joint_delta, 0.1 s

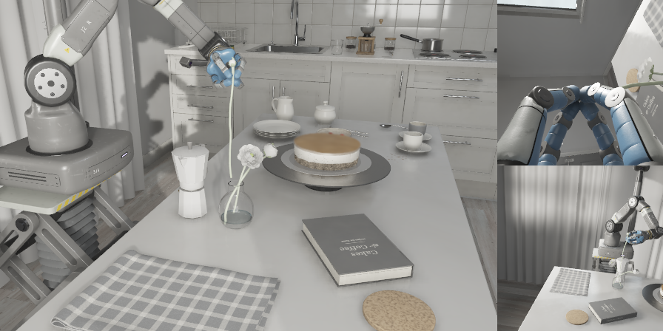R joints -42 33 101 -75 92 -3, 428 71 335, 50 -85 -15, 52 43 -74, 4, tips 0 -9 123, 8 0 122, 0 8 122, -9 0 122. Torso joints 232. Camera 741 -825 501, -28 89 -36, 96 30 0

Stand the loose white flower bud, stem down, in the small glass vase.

R501517501500494517496t499506497i497500498m498498499r507498496
